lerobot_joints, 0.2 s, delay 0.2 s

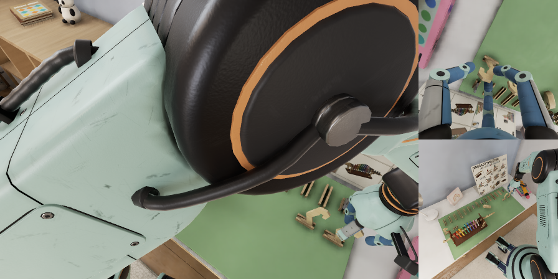R joints 55 47 77 12 50 -134, 315 -500 96, 0 0 -100, 32 95 0, 33, tips 0 -35 147, 16 10 147, -17 10 147. Torso joints 168. Base. Camera 69 -253 600, 60 18 -78, 29 -96 0
{"j1.pos": 55.2, "j2.pos": 47.1, "j3.pos": 76.6, "j4.pos": 11.6, "j5.pos": 50.4, "j6.pos": -133.7, "grip.pos": 23, "thumb_x.pos": 0.0, "thumb_y.pos": -35.4, "thumb_z.pos": 146.6, "index_x.pos": 16.3, "index_y.pos": 9.7, "index_z.pos": 146.6, "middle_x.pos": -16.9, "middle_y.pos": 9.8, "middle_z.pos": 146.9, "t1.pos": 167.9, "forward.pos": 0.0, "left.pos": 0.0, "turn_left.pos": 0.0}

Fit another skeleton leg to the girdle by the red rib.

{"j1.pos": 55.2, "j2.pos": 47.1, "j3.pos": 76.7, "j4.pos": 11.6, "j5.pos": 50.3, "j6.pos": -133.7, "grip.pos": 19, "thumb_x.pos": 0.0, "thumb_y.pos": -35.5, "thumb_z.pos": 146.6, "index_x.pos": 12.1, "index_y.pos": 7.6, "index_z.pos": 145.7, "middle_x.pos": -13.3, "middle_y.pos": 7.8, "middle_z.pos": 146.4, "t1.pos": 167.9, "forward.pos": 0.0, "left.pos": -0.1, "turn_left.pos": 0.0}
